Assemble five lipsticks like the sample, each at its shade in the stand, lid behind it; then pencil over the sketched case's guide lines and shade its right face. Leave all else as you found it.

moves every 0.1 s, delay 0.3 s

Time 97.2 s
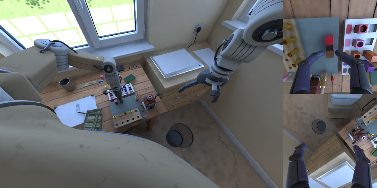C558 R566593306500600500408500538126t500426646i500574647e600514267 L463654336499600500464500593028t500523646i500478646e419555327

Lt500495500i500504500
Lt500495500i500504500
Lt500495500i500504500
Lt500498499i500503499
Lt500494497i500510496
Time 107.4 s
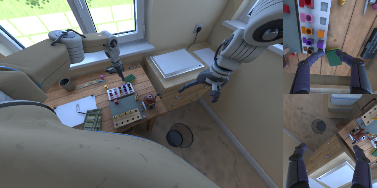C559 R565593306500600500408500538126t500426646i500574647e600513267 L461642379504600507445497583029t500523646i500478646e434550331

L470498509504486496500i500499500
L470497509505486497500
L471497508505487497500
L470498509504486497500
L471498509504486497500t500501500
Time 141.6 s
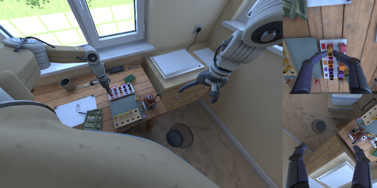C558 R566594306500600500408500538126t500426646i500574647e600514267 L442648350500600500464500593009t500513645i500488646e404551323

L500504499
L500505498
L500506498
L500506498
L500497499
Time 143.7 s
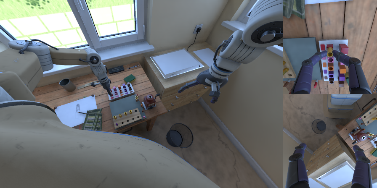C558 R566594306500600500408500538126t500426646i500574647e600514268 L442652350500600500464500593009t500513645i500488645e405553323

hold
L500499498
hold
hold
Lt500487495i500518492
Lt500496498i500506498
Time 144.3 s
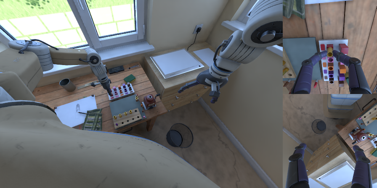C558 R566594306500600500408500538126t500426646i500574647e600514267 L442652350500600500464500593009t500513645i500488645e405553323

Lt500501500i500499500
Lt500503500i500497500
Lt500504500i500496500
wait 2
Lt500501500i500497500
Lt500502501
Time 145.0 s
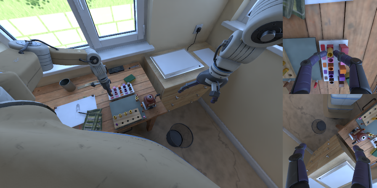C558 R566594306500600500408500538126t500426646i500574647e600514267 L442652350500600500464500593015t500517645i500485646e405553323

Li500497501
Lt500502501
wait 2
L500489499
L501480497
L502480490
L504485483
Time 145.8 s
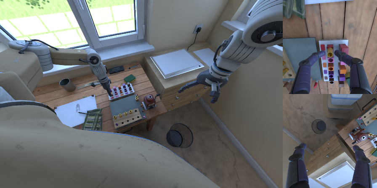C558 R566594306500600500408500538126t500426646i500574647e600514267 L442652350500600500464500593024t500521646i500480647e405553323

L507491476
L509495471
L510498469
L510498468
L510499467
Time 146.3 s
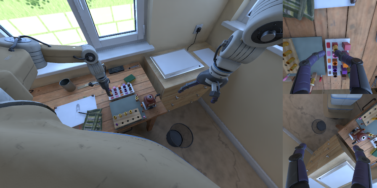C558 R566594306500600500408500538126t500426646i500574647e600514267 L443645343500600500464500593024t500521646i500480647e402550321

L509500467
L509500469
L510499468e510501505
L509499468
L509500468e514501507
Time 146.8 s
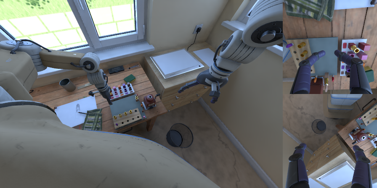C558 R566594306500600500408500538126t500426646i500574647e600514268 L448644327500600501464499593024t500521646i500480647e401552321

L510501469e519500509
L510501470
L508505475
L505510481
L503508489
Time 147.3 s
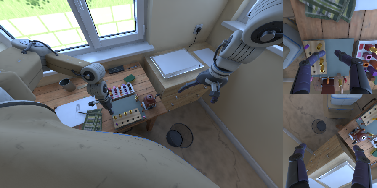C558 R566594306500600500408500538126t500426646i500574647e600514268 L453645310500600500464500593024t500521646i500480647e408553324

L502505495
L501503498
L501503498
L500503499
L500503499
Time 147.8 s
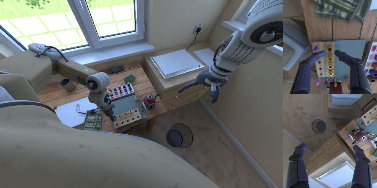C558 R566594306500600500408500538126t500426646i500574647e600514268 L456649303500600500464500593024t500521646i500480647e413558324

hold
L501499499
hold
hold
L501501499
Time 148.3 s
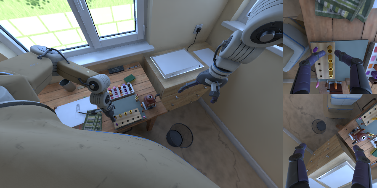C558 R566594306500600500408500538126t500426646i500574647e600514268 L456651302500600500464500593024t500521646i500480647e412559324

L501504499
L500505499
L500505499
L500505499
L501505499
L501505498
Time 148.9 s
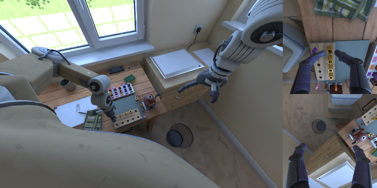C558 R566594306500600500408500538126t500426646i500574647e600514268 L456654303500600500464500593024t500521646i500480647e413560324

L501504498
L500502499
L500500499
hold
Lt500495500i500505500
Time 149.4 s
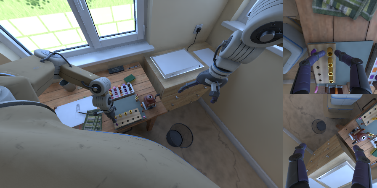C558 R566594306500600500408500538126t500426646i500574647e600514268 L456657303500600500464500593024t500521646i500480647e413562323

hold
Lt500495500i500506500
Lt500495500i500506500
Lt500495500i500506500
Lt500496498i500507497
Lt500489495i500518492
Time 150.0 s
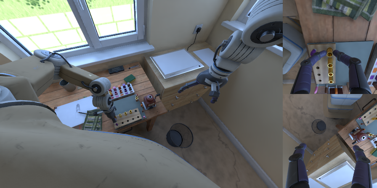C558 R566594306500600500408500538126t500426646i500574647e600514268 L456657303500600500464500593015t500516646i500484647e412563323

Lt500482491i500527485
Lt500481490i500527485
Lt500483492i500524488
Lt500488494i500518492
Lt500490496i500515494
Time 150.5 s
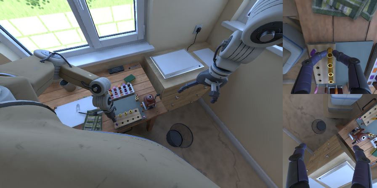C558 R566594306500600500408500538126t500426646i500574647e600514268 L456657303500600500464500593008t500513645i500488646e412563323

Lt500488495i500518492
L501497499t500485493i500522489
L501490499t500483492i500524487e505493505
L501481499
L501477499t500487494i500520489
L500478500
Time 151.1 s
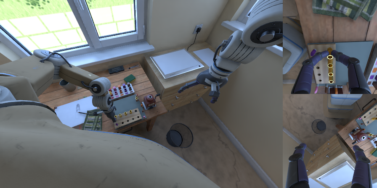C558 R566594306500600500408500538126t500426646i500574647e600514268 L456657303500600500464500593005t500511645i500490645e412563323

L500480504t500502503i500498504e503482506
L500504498t500501503e500503499
Lt500499502i500500502
L500505496t500499500
Lt500491496i500514494
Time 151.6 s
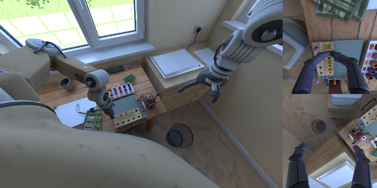C558 R566593306500600500408500538126t500426646i500574647e600514268 L456646304501600500464500593000t500508645i500494645e413554326

Lt500484492i500524487
Lt500484491i500524486
Lt500494495i500512492
Lt500508499i500494498
Lt500515501i500484501
Lt500514502i500483502
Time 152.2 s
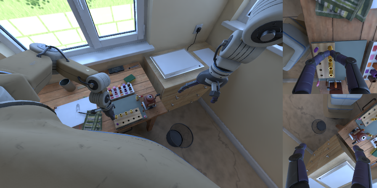C558 R566594306500600500408500538126t500426646i500574647e600514268 L456650303500600500464500593000t500506646i500495646e413558325

hold
hold
Lt500501500
hold
hold
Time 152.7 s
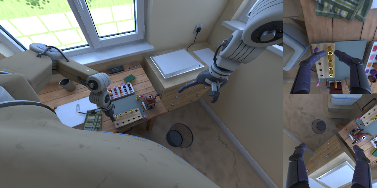C558 R566594306500600500408500538126t500426646i500574647e600514268 L456650303500600500464500593024t500521646i500481646e413558325

L504500500498500505500e520496508
L508501501496500510500e540493514
L510501502496500512500e547491514
L510501503496500511500e543491510
L505501502497500507500
L500502500499500503500
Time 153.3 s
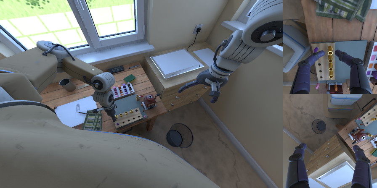C558 R566594306500600500408500538126t500426646i500574647e600514268 L457650303493600497464500593027t500522646i500478647e422556328

L499503498
L499503499
L500502499
L500502499
L500501498
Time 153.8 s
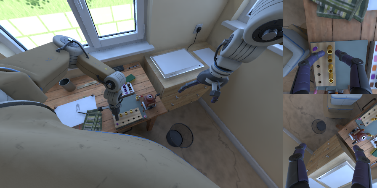C558 R565593306500600500408500538126t500426646i500574647e600514267 L459651304483598493464500593027t500522646i500478647e432555330

hold
hold
hold
L500501499500500501500
L500503499
